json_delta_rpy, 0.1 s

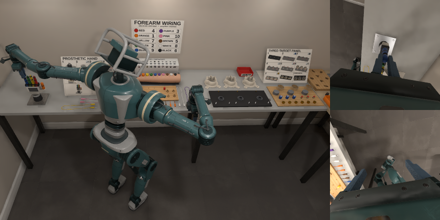R 290 -344 1022, 0 0 -100, -71 -70 0, 110. L -141 782 1029, 0 0 -100, 75 66 0, 15. Base. Camera -707 -774 2120, 60 38 -71, 59 -81 6

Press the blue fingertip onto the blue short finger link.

{"left": {"position": {"x": 0.1, "y": 0.9, "z": -1.3}, "grip": 0.00}}
